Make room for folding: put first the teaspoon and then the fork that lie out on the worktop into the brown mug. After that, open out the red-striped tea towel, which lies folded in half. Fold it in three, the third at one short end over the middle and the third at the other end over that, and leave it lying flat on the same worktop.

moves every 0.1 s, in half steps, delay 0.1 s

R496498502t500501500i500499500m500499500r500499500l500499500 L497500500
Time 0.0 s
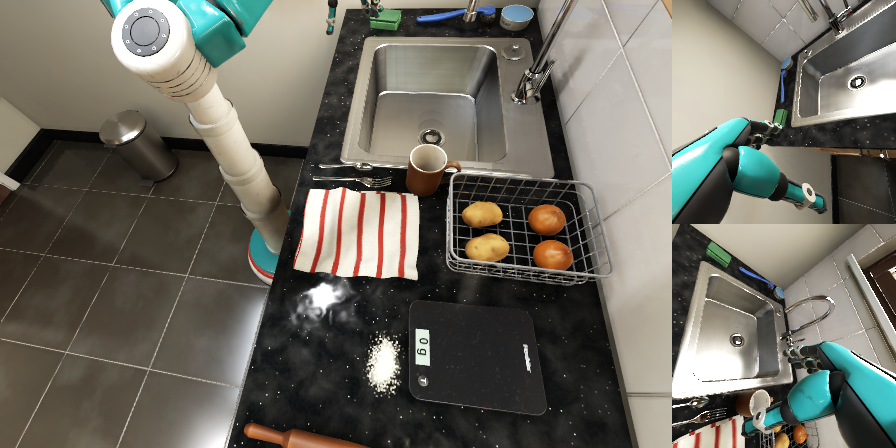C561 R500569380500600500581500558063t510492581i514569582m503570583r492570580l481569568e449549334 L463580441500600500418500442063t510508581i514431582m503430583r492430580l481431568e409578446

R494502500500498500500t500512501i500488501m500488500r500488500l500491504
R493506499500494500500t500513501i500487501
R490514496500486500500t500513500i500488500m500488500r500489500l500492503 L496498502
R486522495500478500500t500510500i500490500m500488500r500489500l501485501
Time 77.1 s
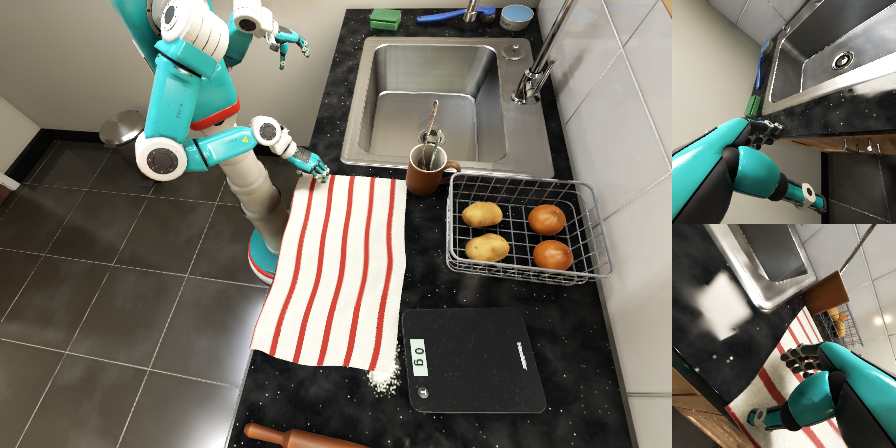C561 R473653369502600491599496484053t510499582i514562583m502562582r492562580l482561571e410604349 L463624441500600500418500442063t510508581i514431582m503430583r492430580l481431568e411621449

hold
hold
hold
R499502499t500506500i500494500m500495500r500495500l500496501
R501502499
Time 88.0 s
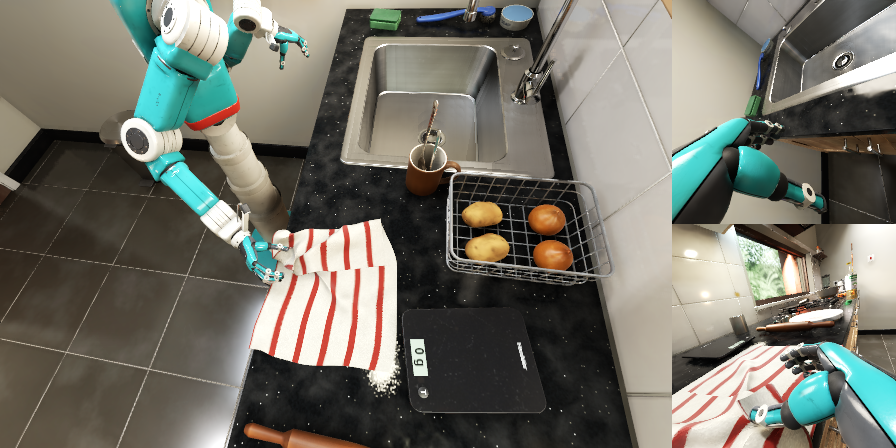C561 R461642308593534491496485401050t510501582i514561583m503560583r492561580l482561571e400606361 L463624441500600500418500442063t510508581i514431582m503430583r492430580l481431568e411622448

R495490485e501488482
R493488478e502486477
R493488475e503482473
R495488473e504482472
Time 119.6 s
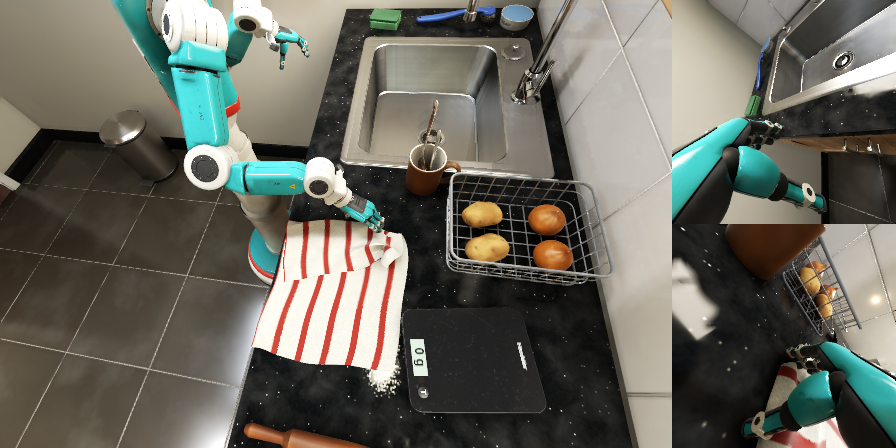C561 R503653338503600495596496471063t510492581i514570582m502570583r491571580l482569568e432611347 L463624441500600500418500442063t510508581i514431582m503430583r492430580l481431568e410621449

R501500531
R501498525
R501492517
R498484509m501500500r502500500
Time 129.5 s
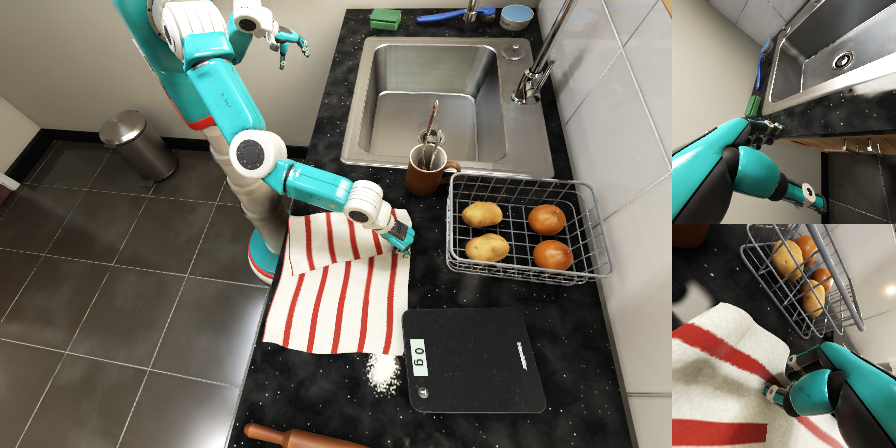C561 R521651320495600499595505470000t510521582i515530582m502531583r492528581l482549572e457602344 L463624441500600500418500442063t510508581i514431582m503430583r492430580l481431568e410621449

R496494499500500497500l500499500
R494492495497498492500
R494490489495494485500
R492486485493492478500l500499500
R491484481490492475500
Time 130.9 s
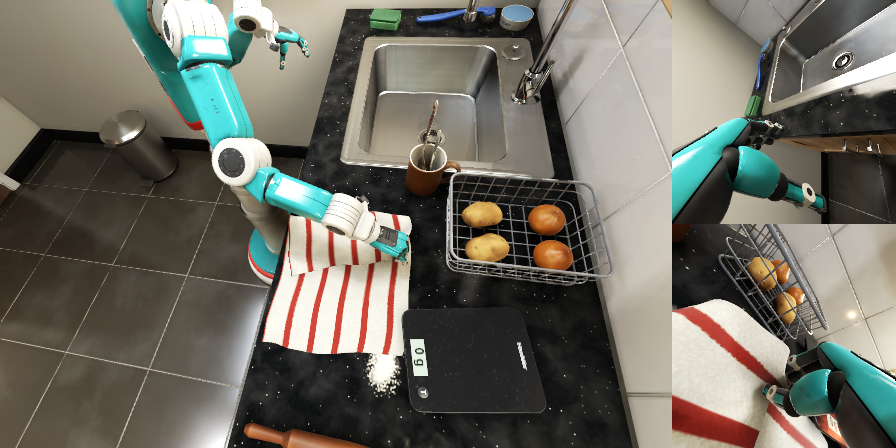C561 R520647314519598491595479477000t510521582i515530582m502531583r492528581l482547572e449604342 L463624441500600500418500442063t510508581i514431582m503430583r492430580l481431568e410621449

R495496487493502493500
R495496482490504491500
R495498479484504488500
R496498478480502487500
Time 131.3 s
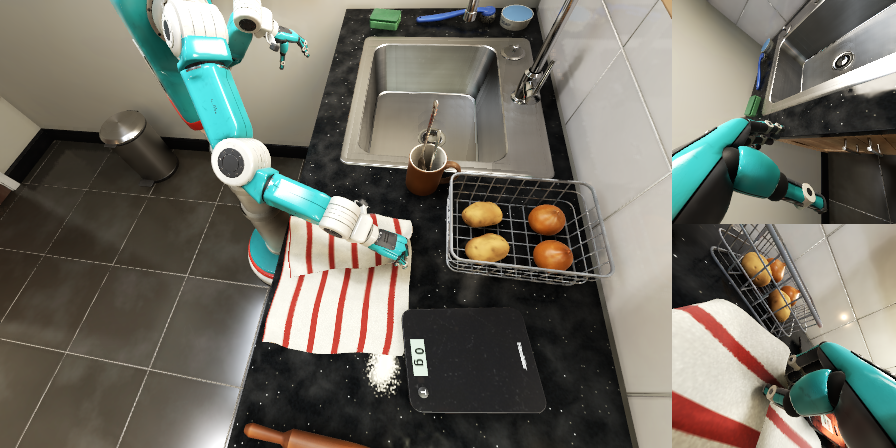C561 R520647311524596486594474477000t510521582i515530582m502531583r492528581l482547572e449605342 L463624441500600500418500442063t510508581i514431582m503430583r492430580l481431568e410621449

R495500479480502487500
R494502483481502488500
R497502489484502491500
R497502494487502493500
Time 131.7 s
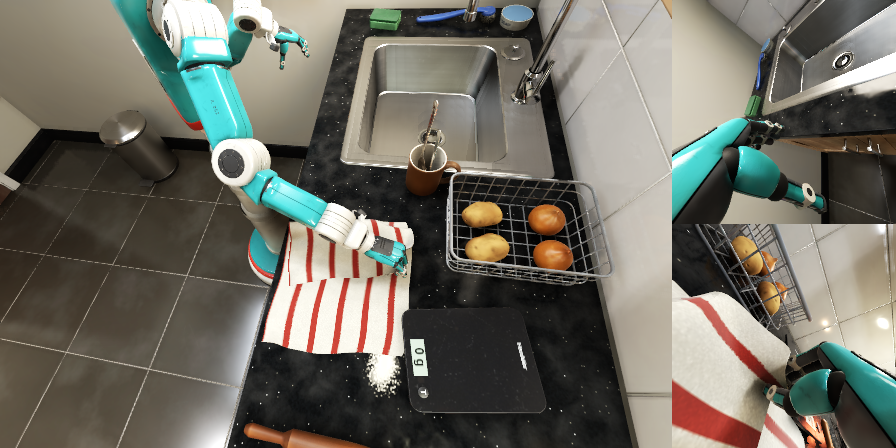C561 R519648305533590471590461481000t510521582i515530582m502531583r492528581l482547572e448606343 L463624441500600500418500442063t510508581i514431582m503430583r492430580l481431568e410621449

hold
hold
R497496500
hold
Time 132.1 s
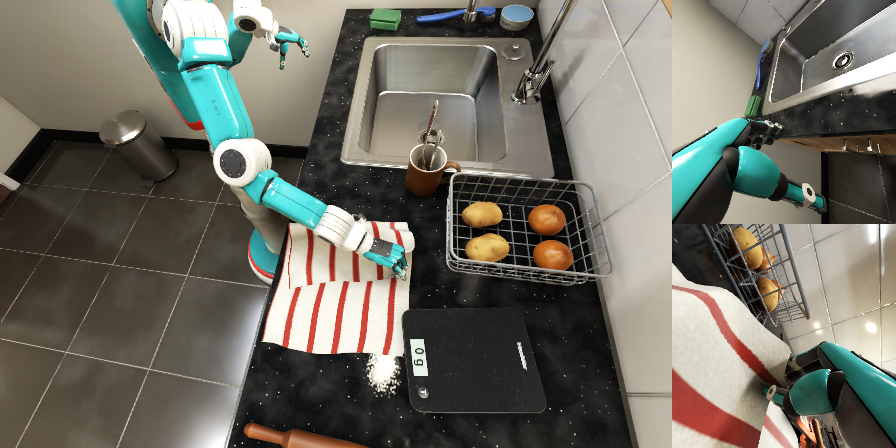C561 R520648305534588467589459482000t510521582i515530582m502531583r492528581l482547572e448606344 L463624441500600500418500442063t510508581i514431582m503430583r492430580l481431568e410621449

hold
hold
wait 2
R499496504
hold
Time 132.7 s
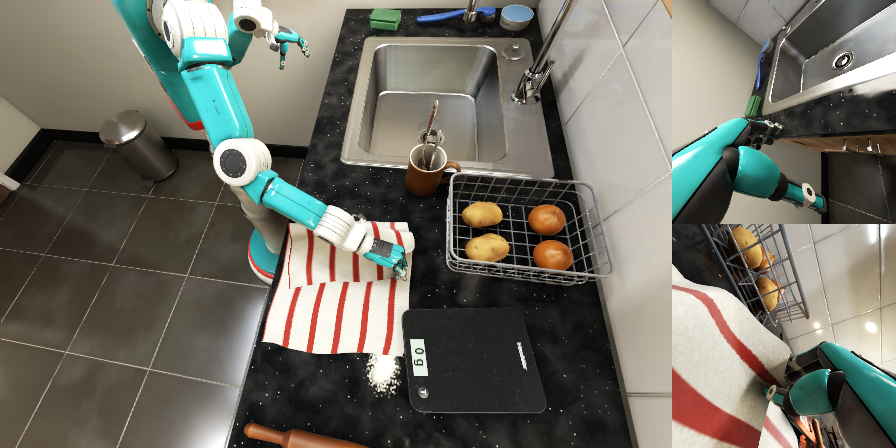C561 R520648305534588467589459482000t510521582i515530582m502531583r492528581l482547572e449606344 L463624441500600500418500442063t510508581i514431582m503430583r492430580l481431568e410621449

hold
hold
R494498503503500503500
R494500503507500507500
R494502503512502514500
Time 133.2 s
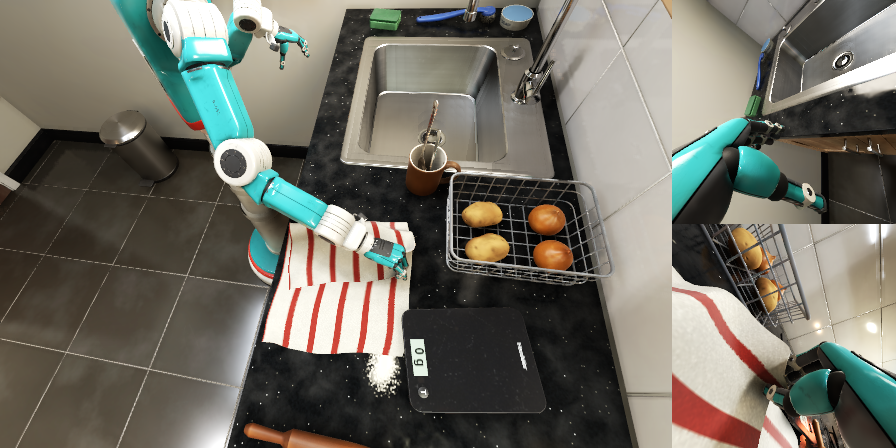C561 R520648305533589469590460481000t510521582i515530582m502531583r492528581l482547572e449606344 L463624441500600500418500442063t510508581i514431582m503430583r492430580l481431568e410621449

R493504505515502519500
R490506505517502523500
R487504505518502525500
R485502505517500523500
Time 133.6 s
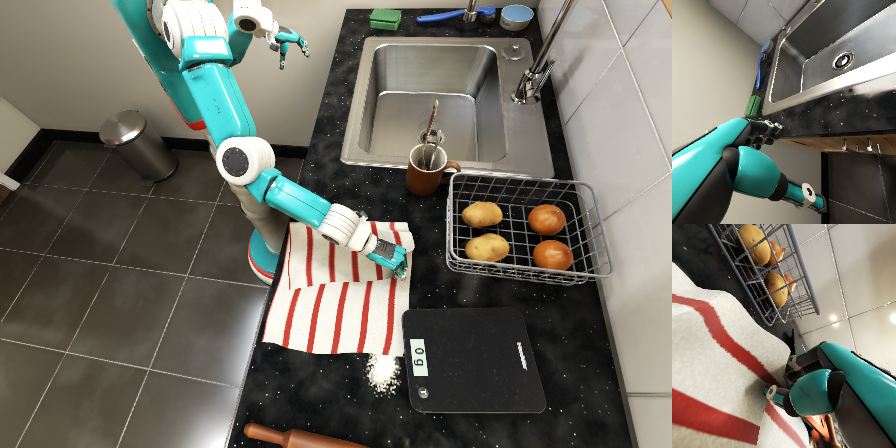C561 R519650306521595477594473477000t510521582i515530582m502531583r492528581l482547572e451604343 L463624441500600500418500442063t510508581i514431582m503430583r492430580l481431568e410621449

R483502506514498521500
R487502505511498515500
R489500503506500511500
R493498502503500506500
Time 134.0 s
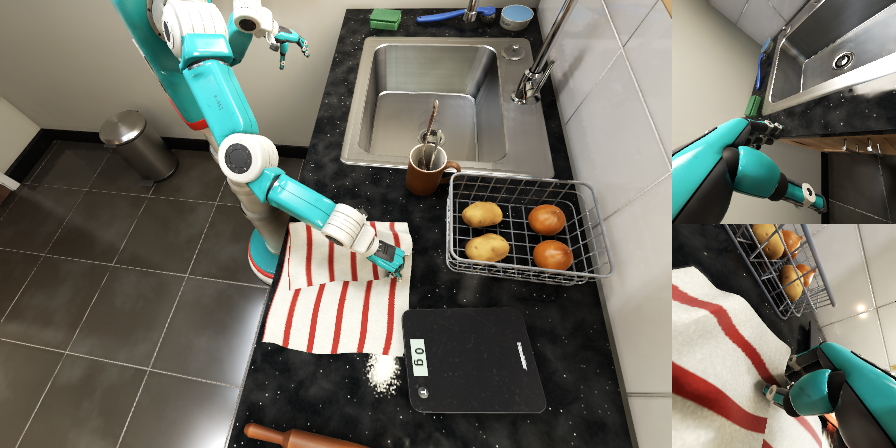C561 R516651306506599487597491476000t510521582i515530582m502531583r492528581l482547572e454601342 L463624441500600500418500442063t510508581i514431582m503430583r492430580l481431568e410621449

hold
hold
hold
Rt501506498i499500500m500500499r499503501l500501501
Rt500494501i501513503m500514502r497517503l500507501
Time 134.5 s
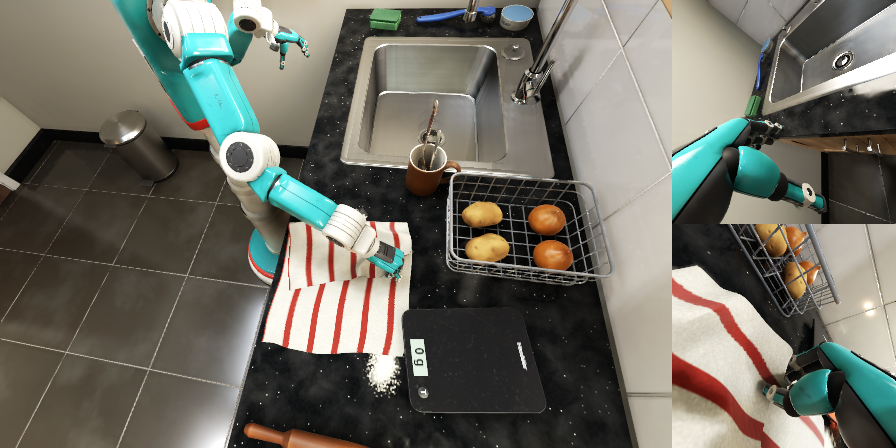C561 R515651306504599488597493476000t510521582i515530582m502531583r492528581l482547572e454601342 L463624441500600500418500442063t510508581i514431582m503430583r492430580l481431568e410621449

Rt500480501i501528503m500529501r498532502l500514499
Rt500474501i500531501m500530500r500530500l500514497
Ri499523498m501520498r501520498l501510497
Rm501511498r501510497l500505498
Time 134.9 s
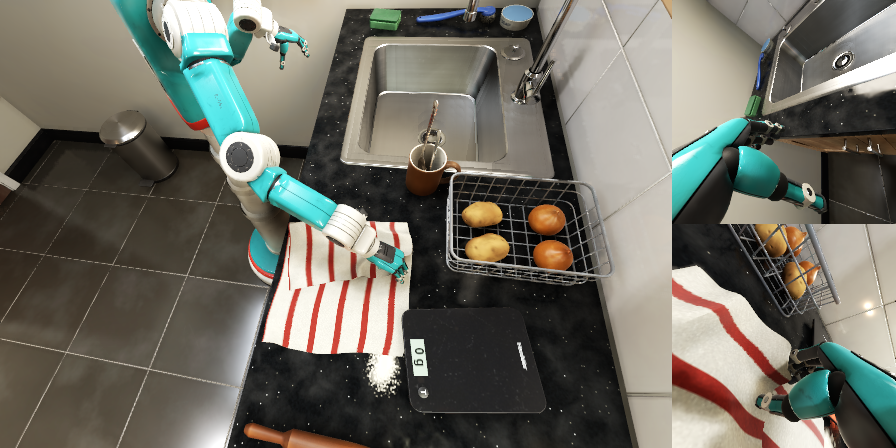C561 R515651306504599488597493476047t510502583i515559585m502558585r490558583l481562571e454601342 L463624441500600500418500442063t510508581i514431582m503430583r492430580l481431568e410621449

Rr501506498l500503499
hold
R497496503r501502499
R499496501
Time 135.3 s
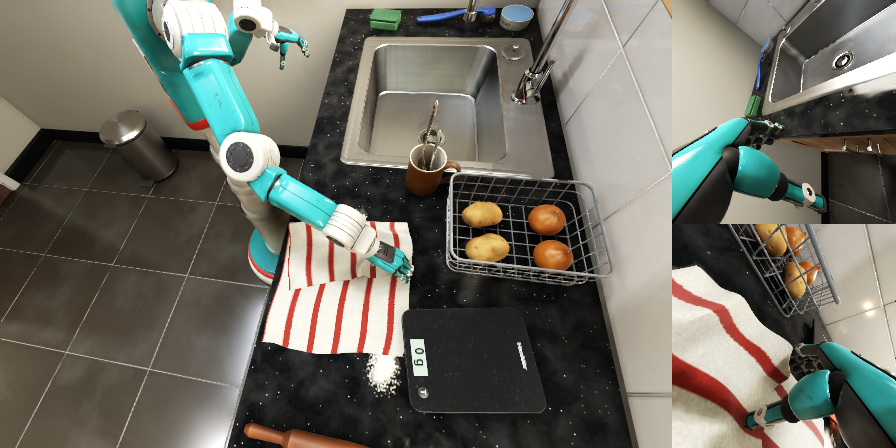C561 R515651306504599488597493476059t510496582i514565583m503565583r491565581l481566569e454601342 L463624441500600500418500442063t510508581i514431582m503430583r492430580l481431568e410621449

R500496500
R501496501
R501496501
R500496500
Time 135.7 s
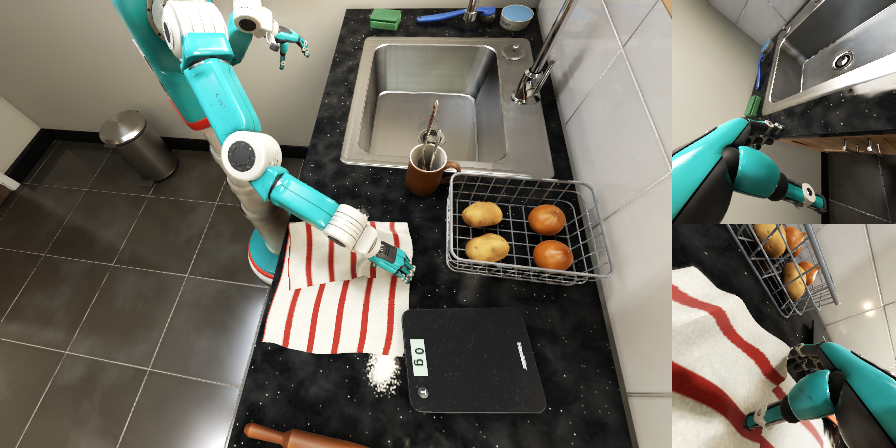C561 R516651306504599488597493476060t510496582i514565583m503566583r492566580l481566569e455600342 L463624441500600500418500442063t510508581i514431582m503430583r492430580l481431568e410621449

R500496500
R501496501
R501494501
R500494500
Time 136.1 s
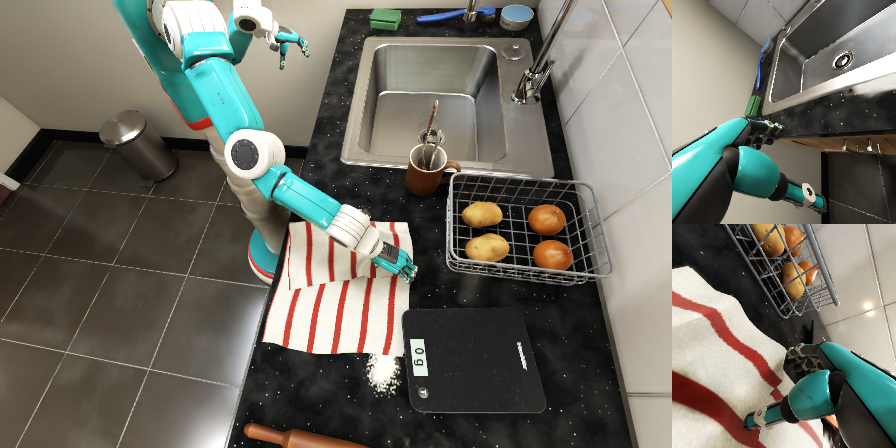C561 R517650306504599488597493476060t510496582i514565583m503566583r492566580l481566569e457600342 L463624441500600500418500442063t510508581i514431582m503430583r492430580l481431568e410621449

R500492500
R500486500
R499474499
R498460496
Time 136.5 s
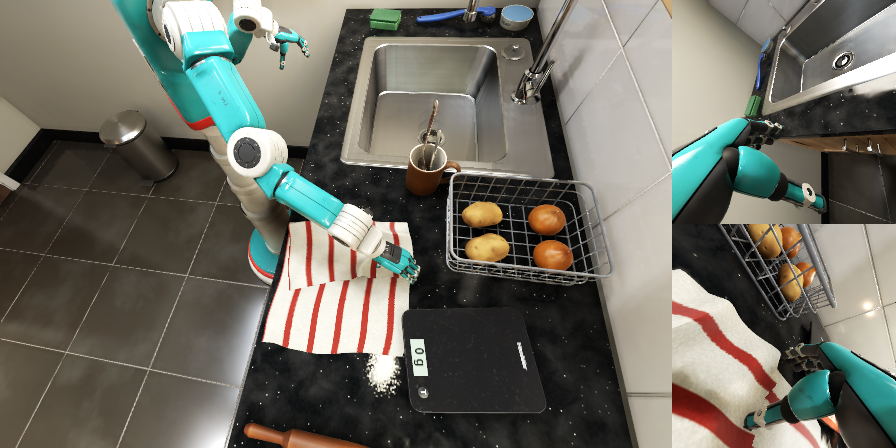C561 R518649305504599488597493476060t510496582i514565583m503566583r492566580l481566569e457599341 L463624441500600500418500442063t510508581i514431582m503430583r492430580l481431568e410621449

R489454500
R473456508503496500500
R453464519504494501500
R433474531506492503500
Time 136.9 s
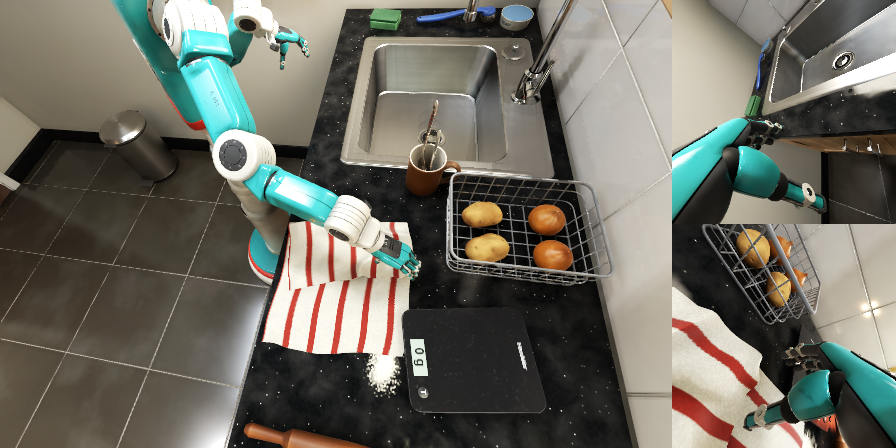C561 R515640306504599489597493477060t510496582i514565583m503566583r492566580l481566569e448598337 L463624441500600500418500442063t510508581i514431582m503430583r492430580l481431568e410621449

R419482537506492503500
R415488542507492501500
R415496542504494501500
R417504543
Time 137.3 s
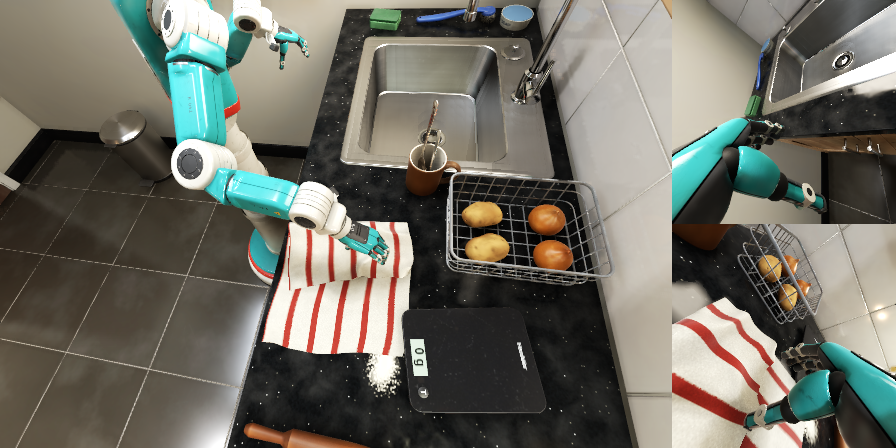C561 R501637312503600493598496482060t510496582i514565583m503566583r492566580l481566569e433599337 L463624441500600500418500442063t510508581i514431582m503430583r492430580l481431568e410621449

R418510544e421518536
R421512542e428518543
R433510534e441510538
R453508525e460502526
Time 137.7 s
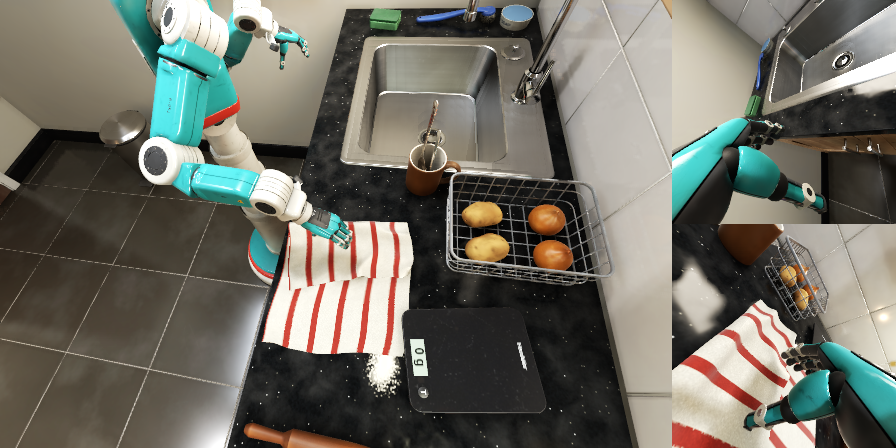C561 R482639322503600493598496483060t510496582i514565583m503566583r492566580l481566569e413603345 L463624441500600500418500442063t510508581i514431582m503430583r492430580l481431568e410621449

R472504515e478500515
hold
R496500502
hold
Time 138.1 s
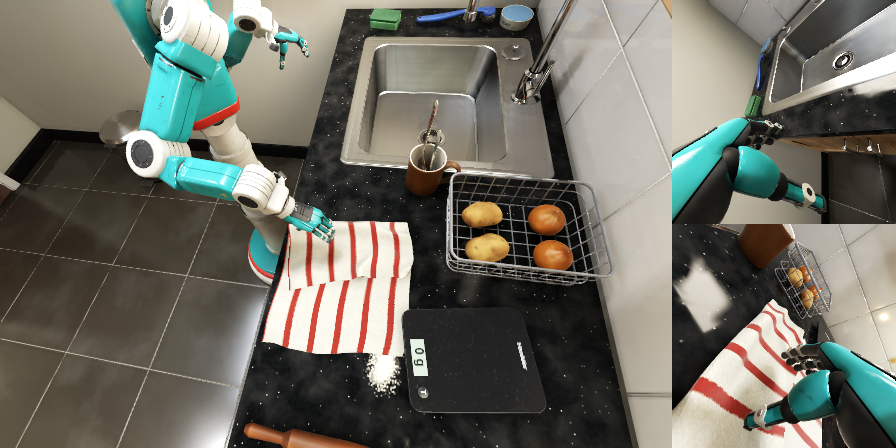C561 R478640325503600494598496483060t510496582i514565583m503566583r492566580l481566569e410603347 L463624441500600500418500442063t510508581i514431582m503430583r492430580l481431568e411621448

hold
R497498500
hold
R497504503500496500500
R499516504500492500500
R499532507501488501500
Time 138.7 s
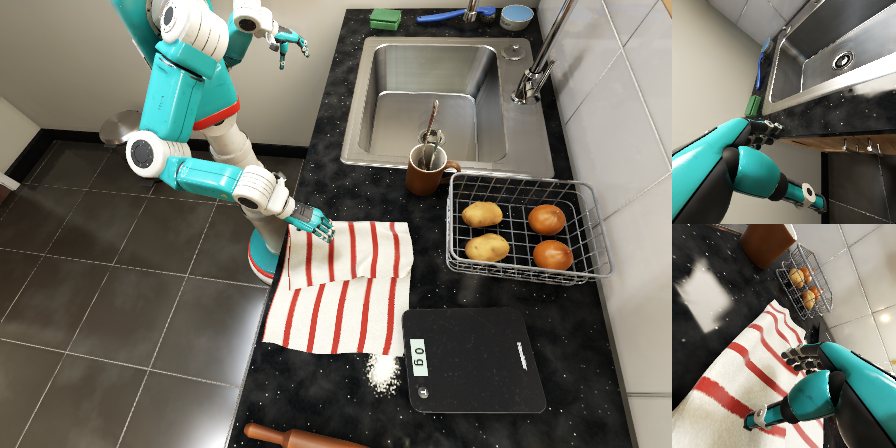C561 R478642325503600494599496486060t510496582i514565583m503566583r492566580l481566569e410603347 L463624441500600500418500442063t510508581i514431582m503430583r492430580l481431568e410621448

R498548511501484501500
R498550511500484503500
R498540509499488501500
R499524504500492500500
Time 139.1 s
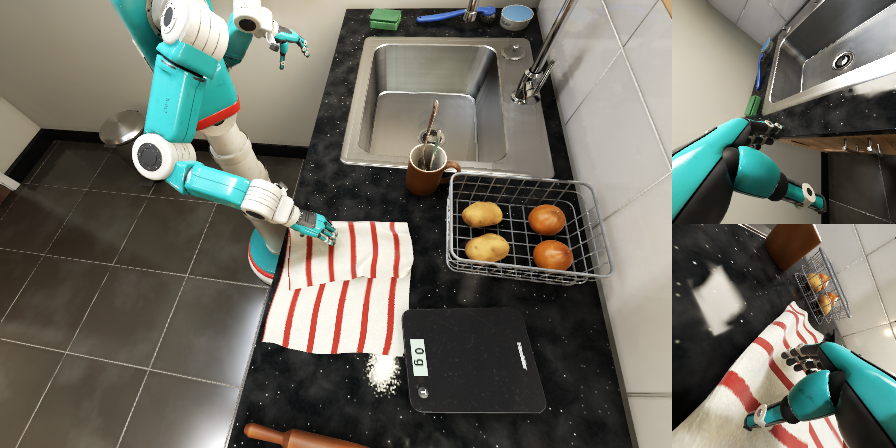C561 R478650327502600494600498495060t510496582i514565583m503566583r492566580l481566569e411604348 L463624441500600500418500442063t510508581i514431582m503430583r492430580l481431568e410621448

R499512501
R499506504500502500500
R499502510500508500500
R499500516500514500500
